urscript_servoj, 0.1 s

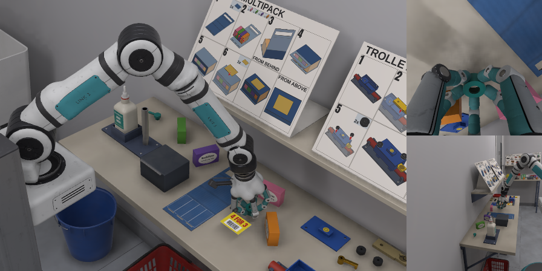R joints 40 44 101 14 22 -36, 531 -363 41, 23 -7 -97, 93 -27 24, 30, tips 0 -23 146, 21 -7 146, 14 18 146, -14 19 146, -22 -7 146. Torso joints 784. Base. Camera -532 -1069 1238, 61 52 -59, 67 -74 4
servoj([0.6947, 0.7750, 1.7615, 0.2415, 0.3888, -0.6256])
rq_move(207)
set_thumb([0.000, -0.023, 0.146])
set_index([0.021, -0.007, 0.146])
set_middle([0.014, 0.018, 0.146])
set_ring([-0.014, 0.019, 0.146])
set_little([-0.022, -0.007, 0.146])
set_torso([0.784])
set_base([0.000, 0.000, 0.0000])

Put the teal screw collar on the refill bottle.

servoj([0.6943, 0.7113, 1.8384, 0.3193, 0.3480, -0.7342])
rq_move(232)
set_thumb([0.000, -0.017, 0.143])
set_index([0.014, -0.004, 0.142])
set_middle([0.008, 0.012, 0.142])
set_ring([-0.008, 0.011, 0.142])
set_little([-0.013, -0.004, 0.142])
